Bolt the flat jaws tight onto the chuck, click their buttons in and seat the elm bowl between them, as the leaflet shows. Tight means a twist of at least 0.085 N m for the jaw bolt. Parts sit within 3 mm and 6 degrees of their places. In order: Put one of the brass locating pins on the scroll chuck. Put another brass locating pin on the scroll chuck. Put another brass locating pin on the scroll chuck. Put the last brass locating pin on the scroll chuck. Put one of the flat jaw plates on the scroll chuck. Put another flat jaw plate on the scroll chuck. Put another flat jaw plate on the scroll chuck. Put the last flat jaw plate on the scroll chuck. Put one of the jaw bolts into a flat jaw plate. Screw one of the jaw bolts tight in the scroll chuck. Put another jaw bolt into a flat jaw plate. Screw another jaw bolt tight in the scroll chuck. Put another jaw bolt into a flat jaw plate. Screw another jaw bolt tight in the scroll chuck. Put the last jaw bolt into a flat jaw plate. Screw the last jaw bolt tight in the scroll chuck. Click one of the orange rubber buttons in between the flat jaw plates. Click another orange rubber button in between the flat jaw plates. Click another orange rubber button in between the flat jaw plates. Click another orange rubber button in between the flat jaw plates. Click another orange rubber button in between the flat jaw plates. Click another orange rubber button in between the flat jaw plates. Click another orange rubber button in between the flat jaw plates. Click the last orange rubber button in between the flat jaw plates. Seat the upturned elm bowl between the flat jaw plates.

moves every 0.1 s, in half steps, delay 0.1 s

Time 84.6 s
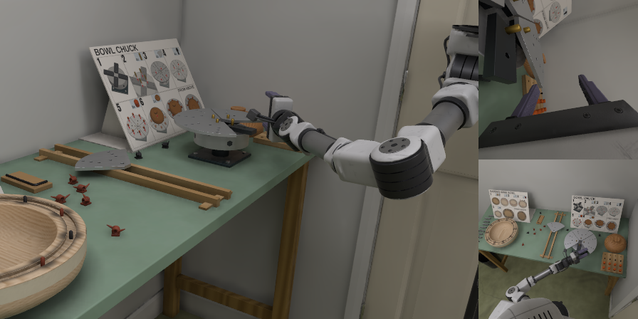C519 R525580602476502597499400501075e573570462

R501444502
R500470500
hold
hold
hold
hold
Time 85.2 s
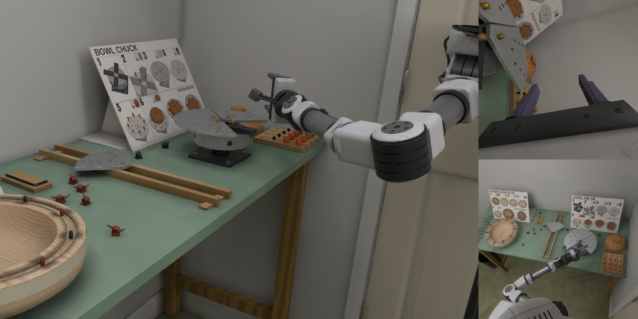C519 R525573602476502597499400501075e572565462

hold
R499502498
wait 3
B501501500
B502504500
R498500501 B503508500
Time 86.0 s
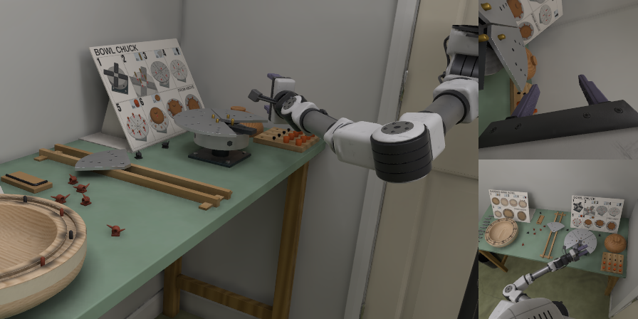C519 R525573602476502597499400501075e571565461

B505513500
B507517500
B508521500
B510525500
B511529500
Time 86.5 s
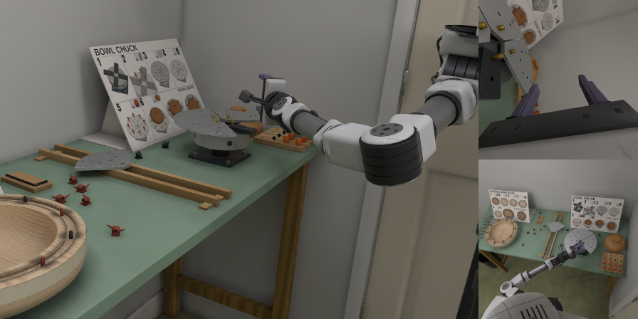C519 R517573596476502597499400501075e564565455

B513532500
B514535500
B516538500
B516540500
B517542500
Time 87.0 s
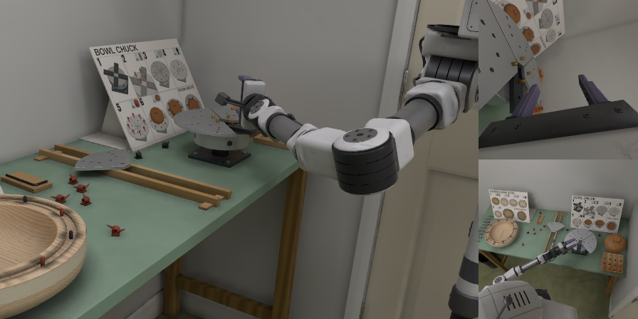C519 R502573582476502597499400501075e549565442

B517544501
B518546501
B519547500
B519547500
B519547500
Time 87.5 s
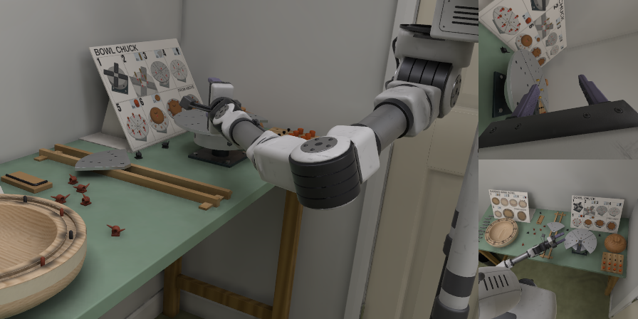C519 R483573565476502597499400501075e530565425

B519546500
B519546500
B518545500
B517543500
B516540500
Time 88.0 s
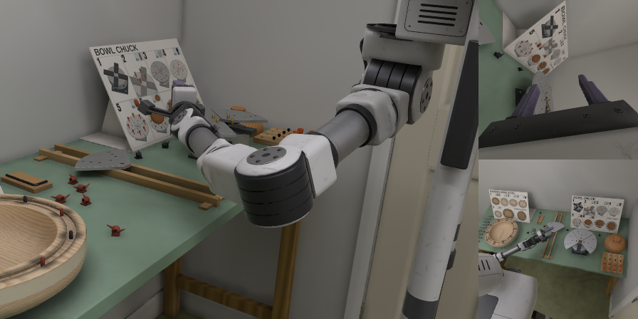C519 R464573549476501597498400501075e512565408

B515538500
B514536500
B513533500
B512530500
B511526500
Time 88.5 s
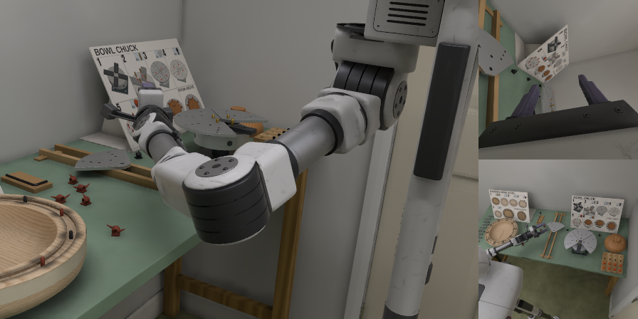C519 R450573536476501597499400501075e497565395

B509522500
B507517501
B505513500
B504509500
B502505500
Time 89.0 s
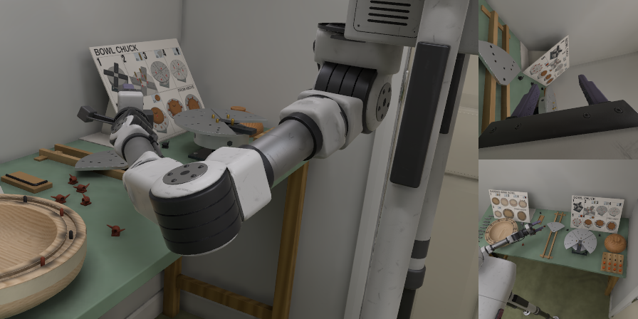C519 R443573530476501597499400501075e490565389

hold
hold
hold
hold
R498500501
R496500505492498498500
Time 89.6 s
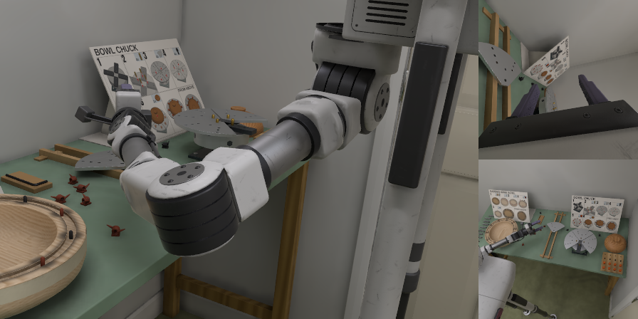C519 R443573530475502597499400501075e490565389

R491504512482498496500
R487518514471496493500
R483534511462494489500
R484548509454492486500
R484558504452492487500
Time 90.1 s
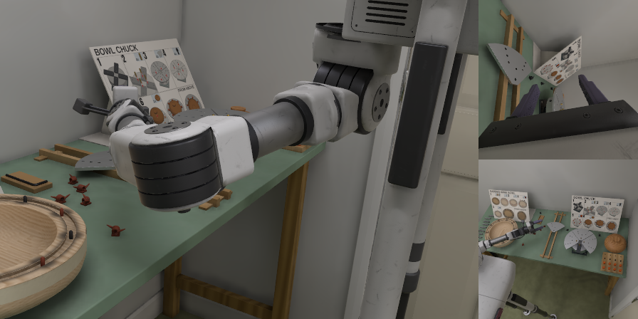C519 R440578532473525593492403523075e481543394

R485562501453490484500
R481566499455488483500
R473568505458484486500
R466568513469478489500
R459550524496476500500e467576522
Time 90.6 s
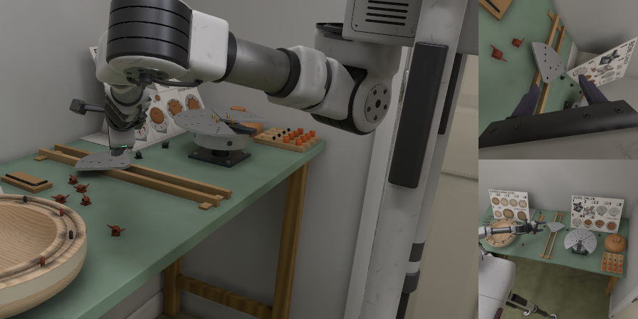C519 R434594532469561573476421556075e470518412

R456526533522478511500e482654483
R458504532535482520500
R466496525537484523500
R475504518528490519500
R484514513517494511500
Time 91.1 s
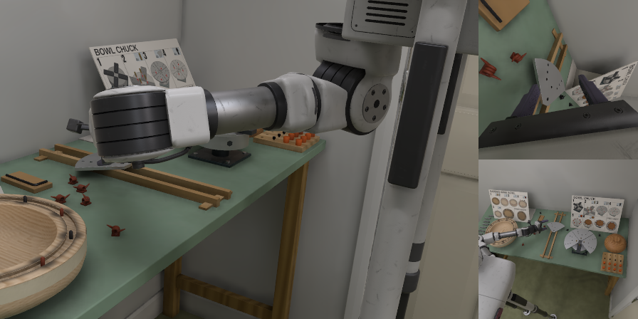C519 R425599539451541577477409535075e471559408

R490512507
R497506504
R500500500
hold
hold
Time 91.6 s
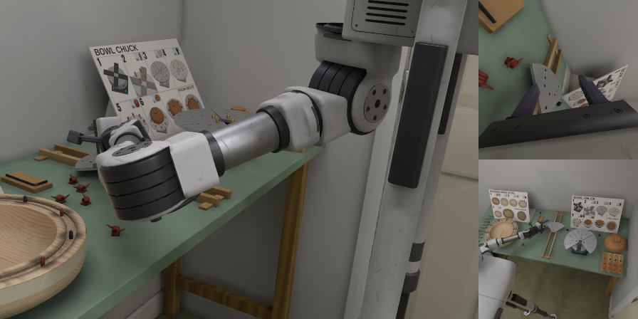C519 R423601541449536578480407530075e473566408

hold
R501498502
hold
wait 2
R496514502501500502500
R493528504
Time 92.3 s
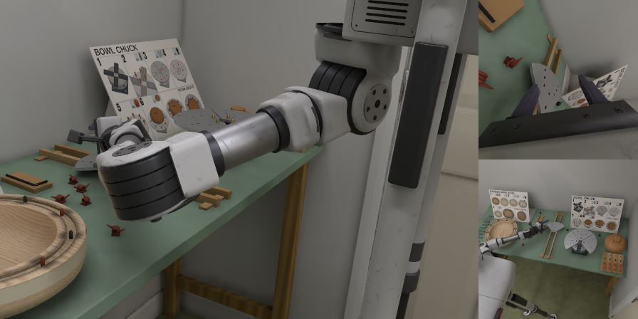C519 R423601541449536578480407530075e473567409

R490536507
R488532511
R486524517
R485516519
R486506521
